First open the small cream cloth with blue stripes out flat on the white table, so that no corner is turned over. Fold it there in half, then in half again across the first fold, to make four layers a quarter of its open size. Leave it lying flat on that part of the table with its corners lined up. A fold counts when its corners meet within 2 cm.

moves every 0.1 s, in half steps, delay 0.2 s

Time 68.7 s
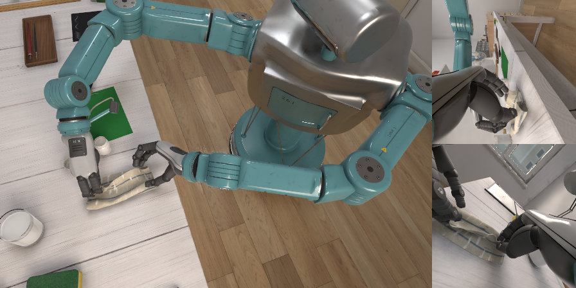C559 R443663317505597475519474405000t515543622i521555624m504554624e452624420 L470660326429566475547517413040t515480625i521426626m504425626e585632312

hold
L500498500
hold
hold
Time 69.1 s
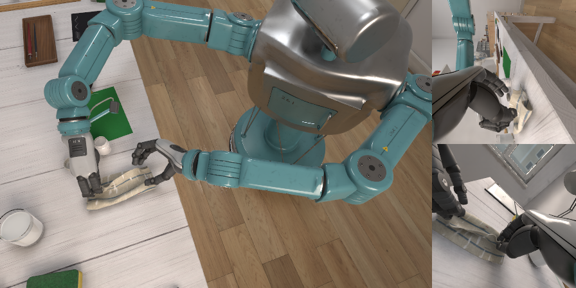C559 R443663317505597475519475405000t515543622i521555624m504554624e452624420 L470659326429566475547517413040t515480625i521426626m504425626e585631312

R497500501498498499500 L499500502
R496502500496496499500 L499500504m500501500
R495504502494494498500 L496502505
R495502502492492499500 L496502505t500499500i500501500
R493502502492492499500 L495502507
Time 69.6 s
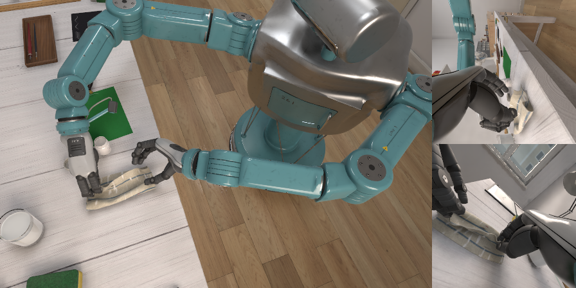C559 R442663317507596473521472406000t515543622i521555624m504554624e452625421 L470659327429566475547517413040t515480625i521426626m504426626e584631313

R493504502492492497500 L496504511i500502500m500501500
R495504502494494498500 L495506513
R495502502496496499500 L493506512
R499502504500498500500t501502499i500497499m500499500 L493506512t500498500i500501500m500502500e494496504
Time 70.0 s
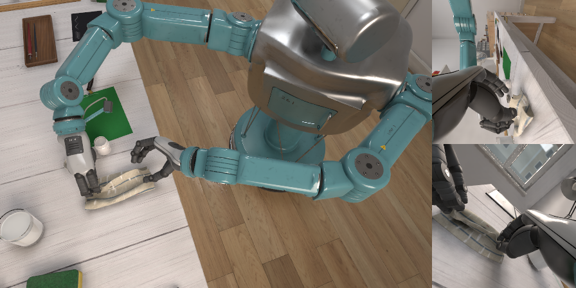C559 R441664318509594468526467409000t515543622i521555624m504554624e451627421 L469660329429566475547517413037t515479625i521427626m504427626e583631313

R498504506504500501500t500496501i500501500m500503501 L495508513t500497500i500502500m500502500e494498504
R497502508508500503500t500490502i500506501m500507501 L495508513t501496499i500504499m500502499e495500507
R497500508511500504500i500505501m500505501 L493508512t500498500i500502500m500502500e493502508
R499500504516500504500t500489501i500508501m500507501 L494508511e493502506
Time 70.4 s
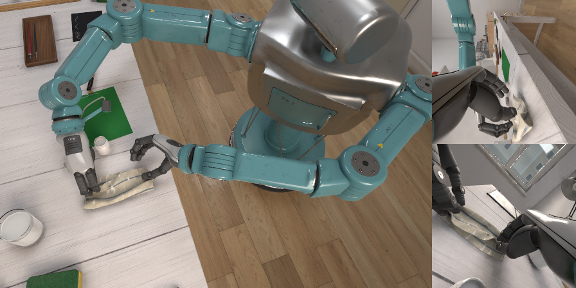C559 R440664319509595470527469409002t515540623i521557625m504557625e451626421 L468661331429566475547517413033t515477624i521430626m504429625e582631315

R499500504518500504500m500505500 L497508509e497502503
R499496502521500508500t500496500 L498504510e497500503
R498496499523500508500i500501500 L498504512e496500505
R496498499523500506500 L497504509e496500505
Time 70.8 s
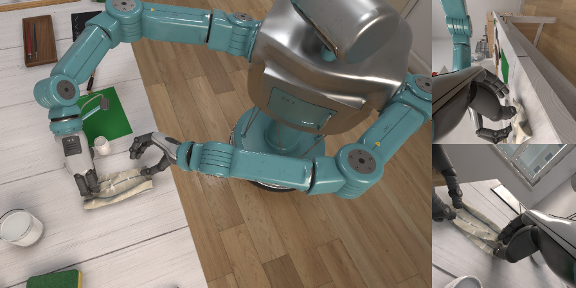C559 R440664320505598482528482406019t515530624i521564626m504564625e452623418 L467662334429566475547517413031t515476625i521430626m504430626e581631316

R497498503523500506500 L497504509e496500505
R497500503521500508500 L497506509e497500503
R496500505517500506500 L497506508e497502503
R495504507514500503500 L498506506e497502501
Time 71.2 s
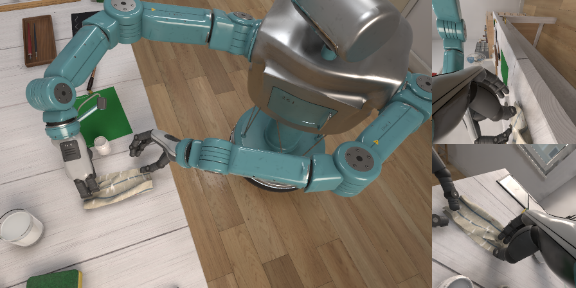C559 R439664321500600499528499404020t515529624i521564626m504565625e453619411 L466663336429566475547517413031t515476625i521430626m504430626e580631317

R495502507511500504500 L499506504e497502501
R497504503508500503500 Le497502501
R497504501506500502500 L499502502
R497506503 L499502502
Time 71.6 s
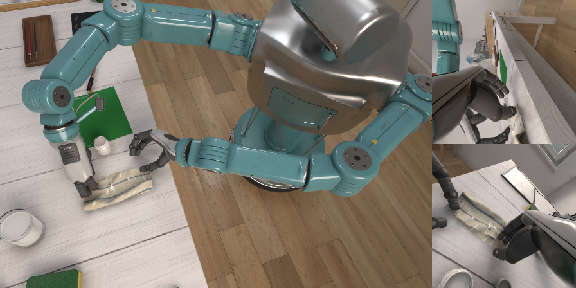C559 R438664322498600507528507404020t515529624i521564625m504565625e453618408 L466665337429566475547517413031t515476625i521430626m504430626e580631317

R497506501 L500504500
hold
R500504500
Lt500499500
hold
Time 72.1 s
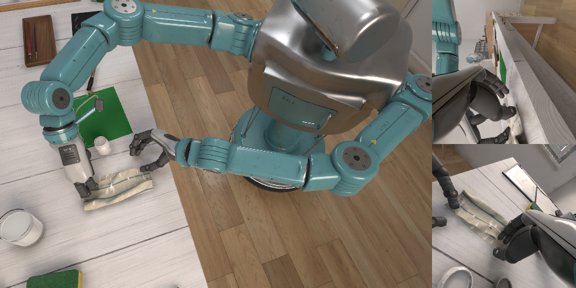C559 R438665323498600508528509404020t515529624i521564625m504564625e454618408 L466665337429566475547517413030t515475624i521430626m504430626e580632317

Lt501499500
hold
Rm500500501 Li500501500m500501500
R499502502500502500500 L500498500500502500500
R499500502500504500500i501501500 L500494500t501499500i500502500
R500498500500508500500i501502500 L501490498t500499500i500501500
R501496498500512500500t500499500m500501500 L501486498497500497500i500501500m500501500
R501492498500514500500i500501500 L501484498495502496500t500495499i500504499m500502499
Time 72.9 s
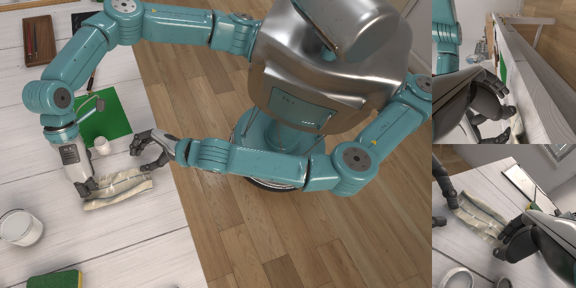C559 R438665323498600508525509404020t515529624i522564625m504564626e453618409 L466664337429566476546517413029t515475625i521432626m504431626e580632317

R498488499497518501500 L500484496497504497500t500497500i500502500m500503500
R500486500497522501500 L501486492497502497500t500497499i500503499m500501499
R500486500499524502500t500499500m500501500 L502488490495502496500t499500500i500501500m500501500
R501484498500526500500e500496511 L503488486495502496500t500499500
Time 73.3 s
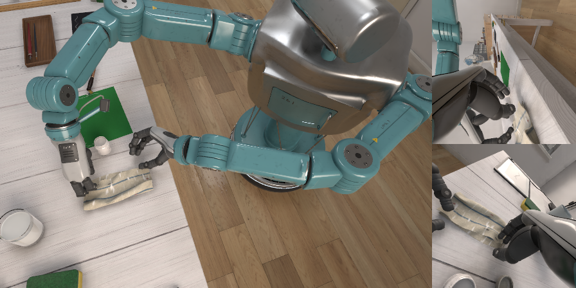C559 R438663323498600508512508401022t515528624i522565625m504565626e453616411 L466661336430567475545514412023t515472624i521434625m505434625e579630318

R501484496498530499500t500499500i500501500m500501500 L506492483496504494500t500495499i500503500m500502500e499490502
R500486496497532501500 L505498481496504494500t500498500i500502500m500503500
R501484496497532501500t500499500i500502500m500501500 L504498482495502496500t500498500m500501500
R500488496497534501500 L504504482t500501501i500501500m500501500
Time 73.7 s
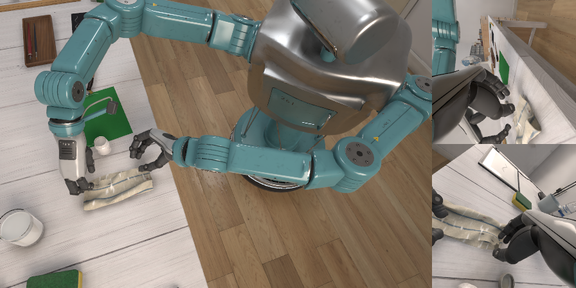C559 R438659322500600507491507401023t515528624i522566625m504566626e454614413 L467659332432569474543509410018t515469624i521437625m505435625e579628318

R498490493497536501500t500498500m500502500 L504504482497502497500
R502488494497536501500e501492496 L504502489t500496499i500503499m500502500
R503488492499536502500i499501500 L500502494t500499500i500499500m499500500
R501492492497538501500 L500502496t500495499i500502500m500501500
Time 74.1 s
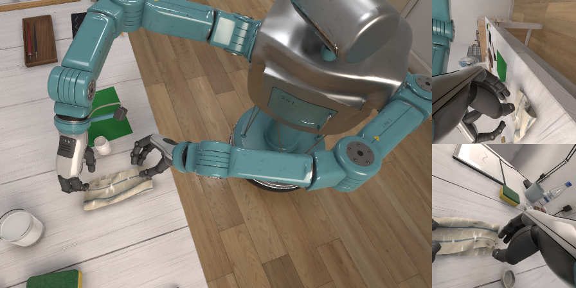C559 R438657321500600505466505406026t515526624i522567625m504568626e454612413 L468660329433569474542506409017t515469624i521438625m505436625e579628318

R501494492497538501500t500499500i500501500m500501500 L501502498t500501501i500499501m500501501
R503494491498536499500i500501500 Lt500498500i500501500m500501500
R503494491498536499500t500498500i500501500m500501500 Lt500502500i500499500m500501500
R502498488499536502500i500501500 Lt500501500
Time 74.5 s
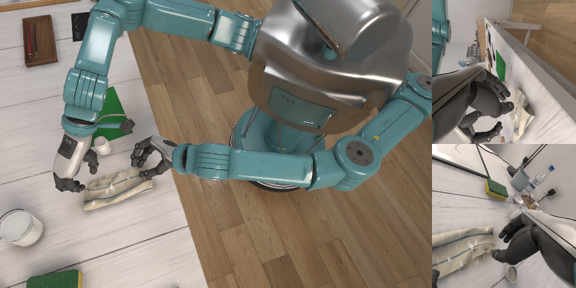C559 R438655319501600503441503419028t515525624i521569625m504569626e456608411 L468660328433569474542506409014t515467624i521439625m504437626e579628319

R502498488499534502500i500501500m500501499
R502498488497532501500
R502500490497530501500t501499500i500501500m500501500
R503502491499528502500
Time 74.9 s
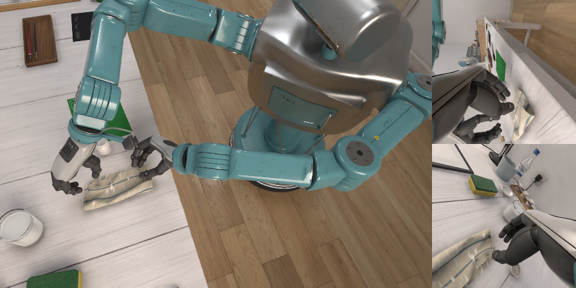C559 R439655317501600502423502437031t514524624i521570625m504570625e458605405 L468660328433569473542506409015t515468624i521438625m504438625e579628319

R503502491499526502500i500501500m500501500
R503502491497524501500t500499500
R503502492498520499500
R501502492500516500500
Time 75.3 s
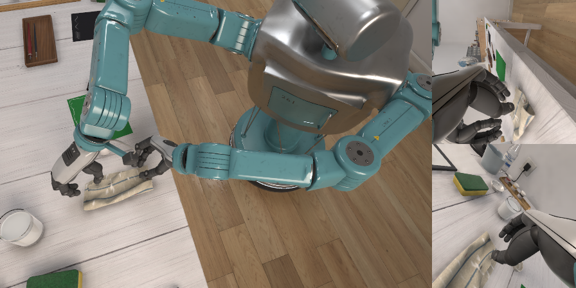C559 R439655315500600500412501453032t515523624i521571625m504571625e460603400 L468660328433569473542506409015t515468624i521438625m504438625e579628319

R500504494500514500500m500501500
R501504496500510500500
R501502498
R501500498500502500500
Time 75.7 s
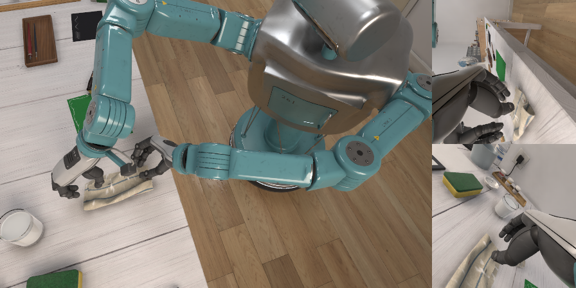C559 R440656313501600500407501462033t515523624i521571625m504571625e461602396 L468660328433569473542506409015t515468624i521438625m504438625e579628319

hold
hold
L500502500
L500506500
L500510500498500499500
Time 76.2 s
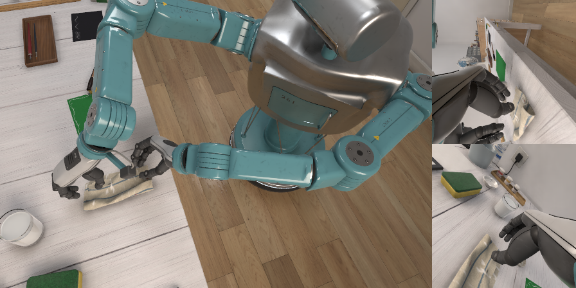C559 R440656313501600500407501463033t515523624i521571625m504572625e461602396 L468660328433569473542506409015t515468624i521438625m504438625e579628319

L500512500
L502514501
L502516501
L502516501
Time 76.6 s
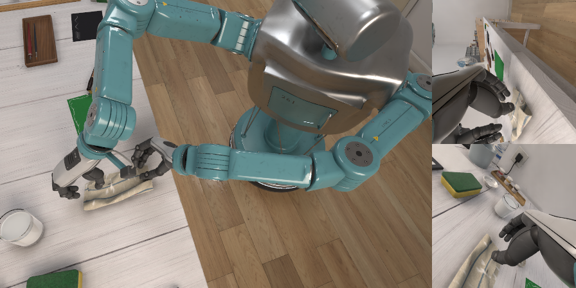C559 R440656313501600500407501463033t515523624i521571625m504572625e461602396 L468662328433569473542505409015t515468624i521438625m504438625e579629318

L502514501498500499500
L502510501
L500506500
L500504500
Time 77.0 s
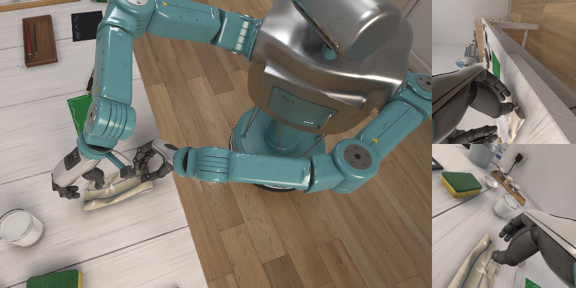C559 R440656313501600500407501463033t515523624i521571625m504572625e461602396 L468665328433569472542504409015t515468624i521438625m504438625e579631318

Lt500502500i501498500m500498500
L501504498
L501502496t500504500i501496501m500497500
L504502495t500504500i501495501m500497500
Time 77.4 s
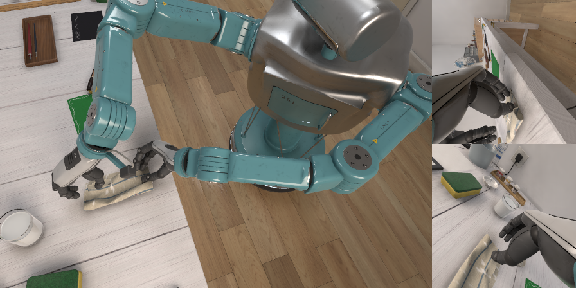C559 R440656313501600500407501463033t515523624i521571625m504572625e461602396 L468665328433569472542504409017t515469624i521437625m504437625e579631318

L504502495498500499500i501494501
L502502494t500504500i501493500m500496500
L502502494499500497500t500502500m500498500
L502502494t500505500i501492500m500495500
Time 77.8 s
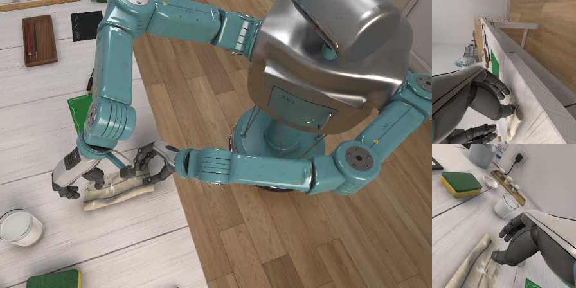C559 R440656313501600500407501463033t515523624i521571625m504572625e461602396 L469665327433569472542504409025t515473624i521433625m504433625e580631317

L501502496t500503500m500497500
L501504496498500499500t500506500i500491500m500495500
L502504494t500503500i500494500m500497500
L504502495t500506500i500492500m500495500
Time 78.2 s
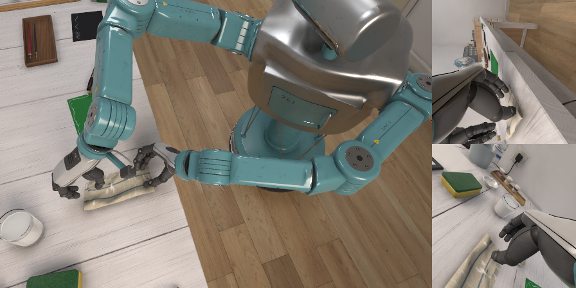C559 R440656313501600500407501463033t515523624i521571625m504572625e461602396 L469665326434569471542503409035t515477624i521426625m504429625e580631317

L504502495t500503500m500497500
L501500496t500505500i500493500m500495500
L501500496m500497500
L501502498502500501500i500497500
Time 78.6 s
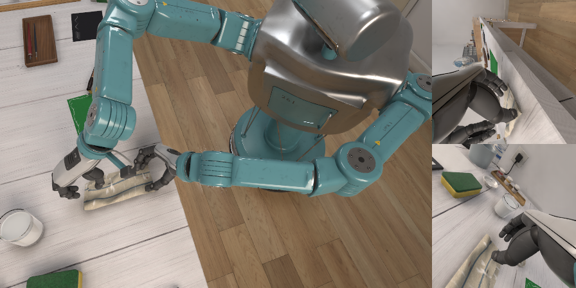C559 R440656313501600500407501463033t515523624i521571625m504572625e461602396 L470665325434569471542503410046t515482624i521419625m504424625e581631316

L499504497504500501500i501500500
L498504499504500501500i501502501
Li501503501
L500504500502500501500i500503501
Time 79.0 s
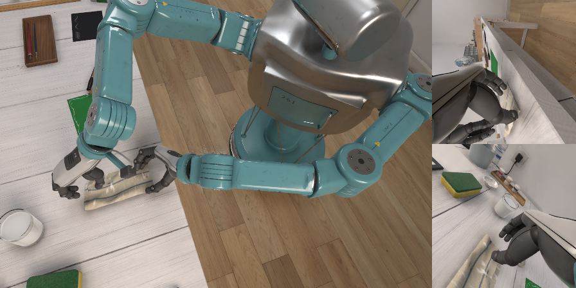C559 R440656313501600500407501463033t515523624i521571625m504572625e461602396 L470666325433569473542505410050t515484624i521417625m504422625e581632316

Lt501499500i500499500
Lt501495500i500503500m500502500
Lt501491499i500505499m500503499
Lt501491499i500506499m500504499
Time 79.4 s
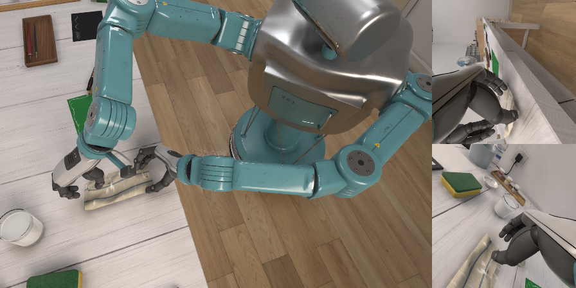C559 R440656313501600500407501463033t515523624i521571625m504572625e461602396 L470666325433569474542506410049t515483624i521418626m504422625e581633316

Lt500493499i500506499m500504499
Lt500495500m500503500
Li501504500m500503500
R503500499 Lt500499500
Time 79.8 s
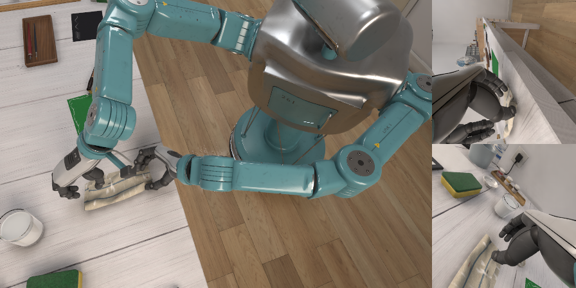C559 R440656313501600500407501463033t515523624i521571625m504572625e461602396 L470666325433569474542506410034t515474623i520423625m504427624e581633316

R505500498 Lt500501500
R510500497t500499500i500501500 Lm500501500
R515502495 Lt500502501i500501501m500501501
R519504494t500498500i500502500m500501500 Lt500502501
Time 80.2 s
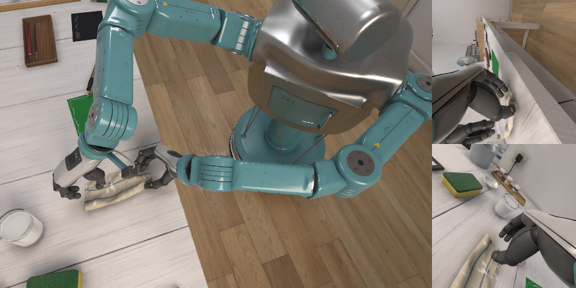C559 R441656313501600500407501463034t515523624i521571625m504572625e462602396 L470666325433569474542506410032t515474623i521425625m504429624e581633316

R522508493
R522510493t500498500i500502500m500502500 Li501501500m500501500
R520512492 Lt500499500
R517514494t500498500i500502500m500502500 Lm500501500
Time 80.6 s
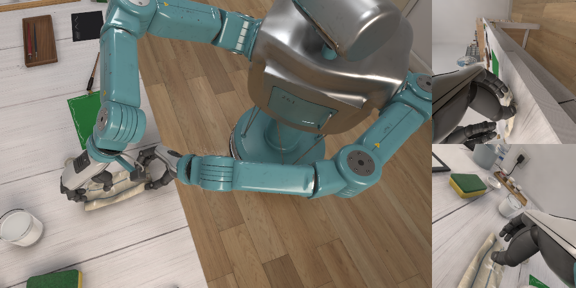C559 R445657312501600500407501463036t515521624i521573625m504572625e462602394 L470666325433569474542506410034t515476624i520425626m504429625e581633316

R515518493
R513520494t500498500m500502500
R508522496i500501500
R505522498t500498500i500501500e495516496
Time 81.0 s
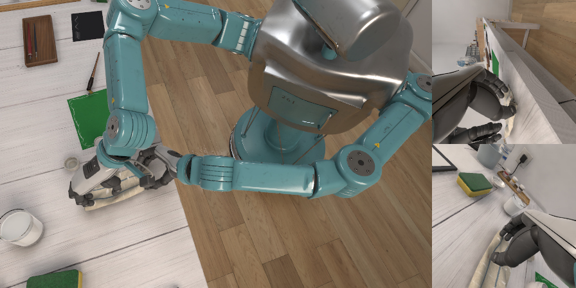C559 R449660310501600500407501463040t515519624i521575625m504575625e463602392 L470666325433569474542507410032t515475624i521425626m504430625e581633316

R503522499e494516498
R500518500e496510499
R500510500
hold
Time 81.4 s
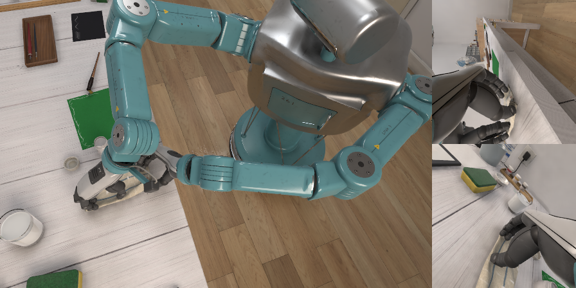C559 R449665310501600500407501463043t515517624i521576625m504576625e462605391 L470666325433569474542507410032t515475624i521425626m504430625e581633315

hold
hold
R500498500
R498492499t500501500i500499500
R497486501
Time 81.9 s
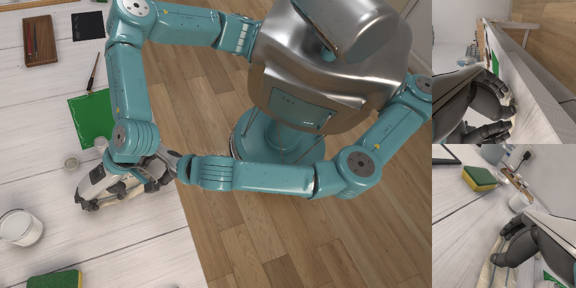C559 R449665310501600500407501463043t515517624i521576625m504576625e462605391 L470666325433569474542506410032t515475624i521425626m504430625e581633315

R495484502t501502500
R493484502t501507499i500496499m500498499
R487486501501500498500t501511499i500493499m501496500
R483490505t500501500i500499500m500498500
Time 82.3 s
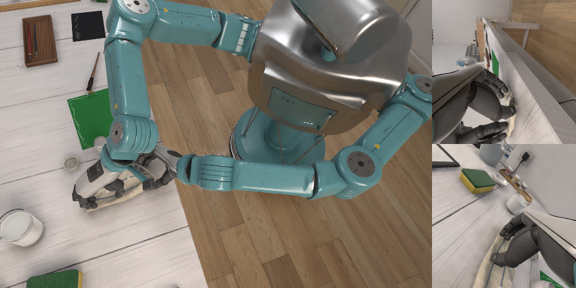C559 R449662310501600500407501463041t515519624i521575625m504576625e462604392 L470666325433569474542506410032t515475624i521425626m504430625e581633315

R478494507t500499501i500501501m500501501
R476498508t500502500i500498500m500499500
R475502510501500498500t500499500i500499500m500500501
R476504508t500504499i500497499m500498499
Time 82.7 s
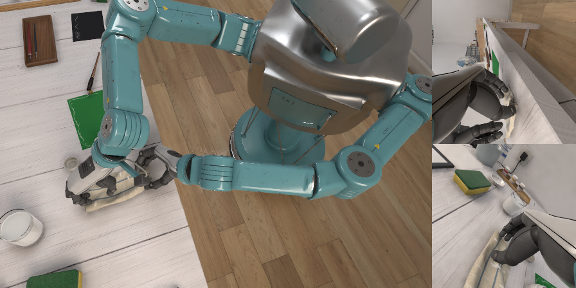C559 R444660312502600500407502463034t515523624i521572625m504574625e462604394 L470666325433569474542506410032t515475624i521425626m504430625e581633315

R478504507t499498500i500501500m500498500
R483504505t500502500i500499500m500499500
R490502503t500505500i500497500m500498500
Rt501510498i500494499m500497499
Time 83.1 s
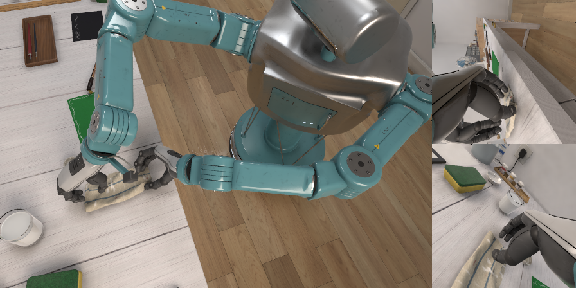C559 R440661313503600501407503463031t515525624i521570625m504572625e461605396 L470666325433569474542506410032t515475624i521425626m504430625e581633315

Rt500497500i500501500m500499500
hold
hold
Lt500501500m500499500
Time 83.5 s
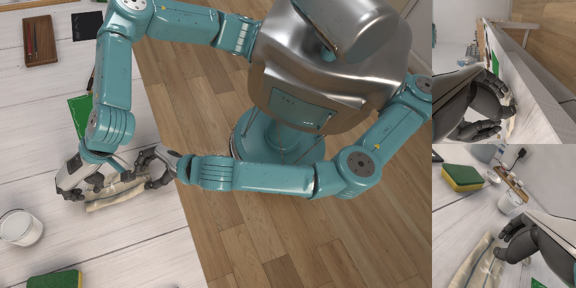C559 R439661314502600501407503463027t516527623i521568625m504570625e460605396 L470666325433569474542506410032t515475624i521425626m504430625e581633315

Lt500506500i500498500m500495500
Lt500511500i500495500m500490500
Lt500511500i500494500m500490500
Li501494500
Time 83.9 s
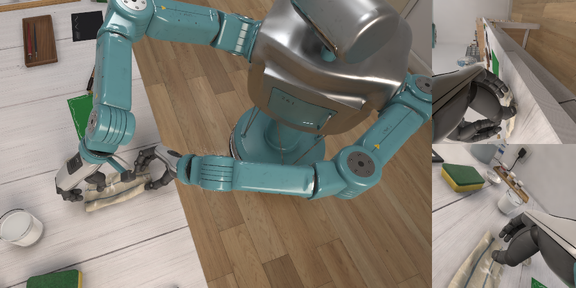C559 R439661314502600501407502463031t515524624i521570625m504570625e460605396 L470666325433569474542506410040t515480624i520424625m504426625e581633315

Lt500504500i501495500
Lt500503500
hold
Lt501502500i501498500
Lt501500500
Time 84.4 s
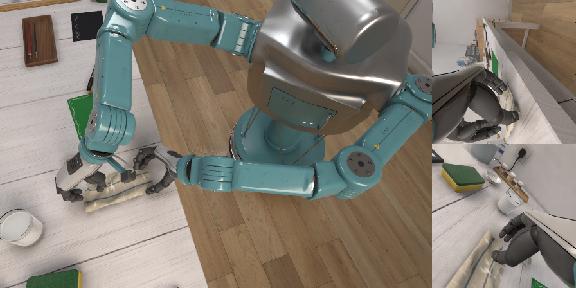C559 R439661314502600501407502463031t515523624i521570625m504570625e460605396 L470666325433569473542506410054t515487624i521419625m504419625e581633315

Li501499500
hold
Li501500500
Lt500499500
hold
R498502499 Li501500500
R499504497 Li501501500
R499508497i500501500
R498510499
R498512499t500499500m500501500
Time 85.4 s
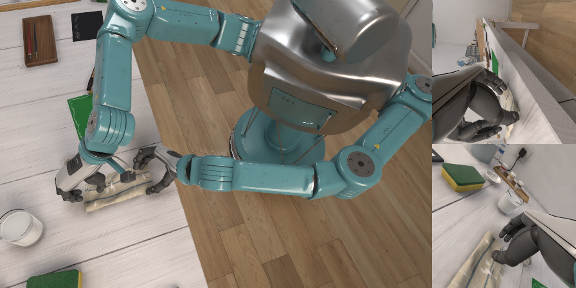C559 R439662313502600501407503463032t515523624i521570625m504570625e460605395 L470666325433569473542506410054t515487624i521418625m504419625e581633315

R498512499501500498500
R496514499i500501500m500501500
R496514499 Li501501501
R499512497
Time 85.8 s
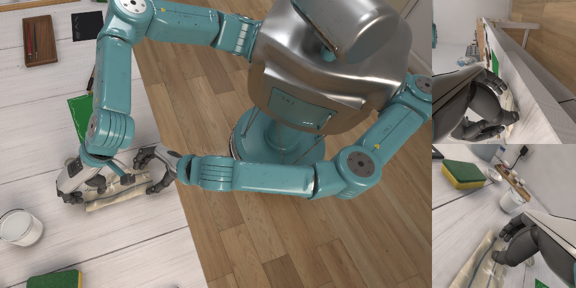C559 R439664313503600501407503463033t515523624i521571625m504571625e460606395 L470666325433569473542506410054t515487624i521418625m504419625e581633315

R501508498 Li501502500
hold
Rt500499501i500500501
Rt500500501i500501500
R504506501t500505500i500498500m500499500
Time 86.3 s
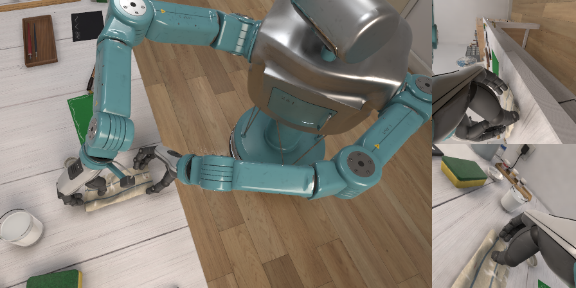C559 R439666313503600501407503463034t515522624i521571625m504571625e460607395 L470666325433569473542506410053t515487624i521420625m504419625e581633315

R506506502503500499500m500498500
R508506503i500497500
R508506503501500498500t500503499i500497500m500498500 Li501500500
R508506503t500503500i500496500m500498500
R508506503t500502500
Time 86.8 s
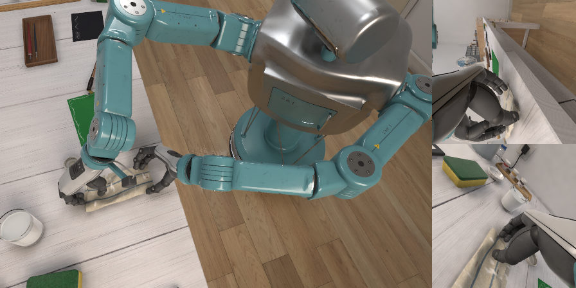C559 R440666313503600501407503463028t515527624i521571625m504570625e460606395 L470666325433569473542506410053t515487624i521420625m504419625e581633316

R506506502503500497500t500502500m500498500
R505506504t500502500i500496500m500498500
Rm500498500
Rt500502499i500496499
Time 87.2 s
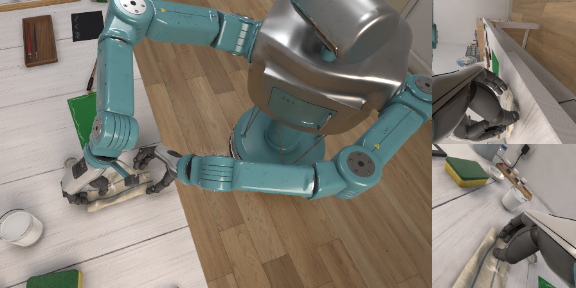C559 R441666313504600501407504464024t515529624i521569625m504567625e460606395 L470666325433569473542506410053t515487624i521419625m504419625e581633315

Rt500502500i500496499m500498500
Ri500496499 Li500500501
R502506501
Rt500502500m500499500
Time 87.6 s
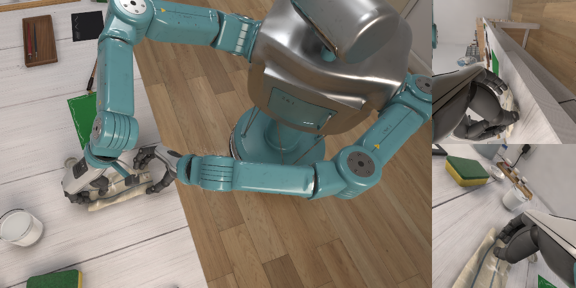C559 R441666314504600501407504463018t515532624i521565625m504565625e460606395 L470666325433569473542506410053t515487624i521419625m504419625e581633315

Ri500498500m500498500
Li501500500
Rt500504499i500496500m500498500
R502506501500500500500t500506498i500495499m500497499 Li501500499
R502506501499500502500
R501504503499500504500t500504499i500496499
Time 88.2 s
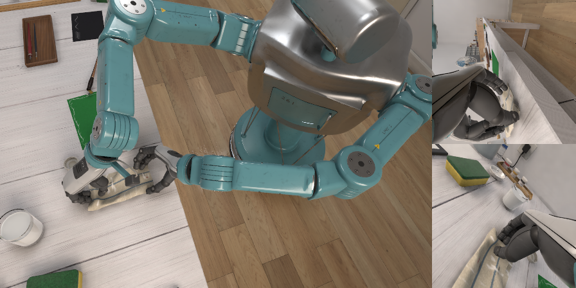C559 R441666314504600501407504464013t515534623i521563625m504563625e460606395 L470666325433569474542506410053t515487624i521419626m504419625e581633315

R503504503m500499500
R504502501
R504502501499500502500t500501500m500499500
R504502501t500501500i500499500
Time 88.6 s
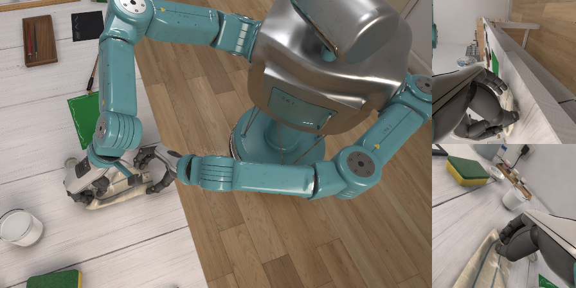C559 R442666314502600500407502463005t516539622i521558624m504560624e460606396 L470666325433569473542506410053t515487624i521419625m504419625e581633315

R504502501499500502500m500499500
R504502501i500498500m500499500
Rt500501500m500498500
R501502503
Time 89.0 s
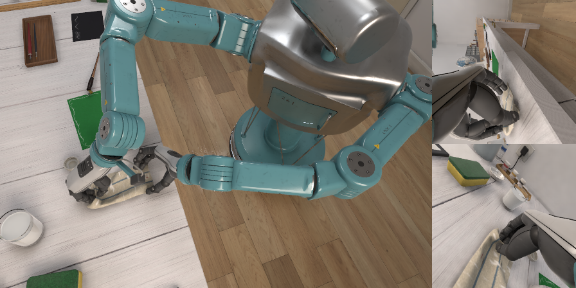C559 R443666314501600500407501463003t516541622i521558624m504560624e460606396 L470666325433569473542506410053t515487624i521419625m504419625e581633315

R504502501
Rt500501500i500498500m500499500 Li500500501
R502502501m500499500
hold
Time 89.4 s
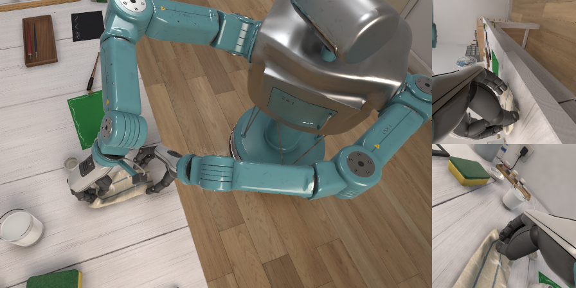C559 R443666315501600500407501463002t516541622i521558624m504558624e460606396 L470666325433569473542506410053t515487624i521419625m504419625e581633315

Rt500502500i499497499m500498500
R498502499 Li501500500
hold
Rt500503499i500497499
Rm500498499
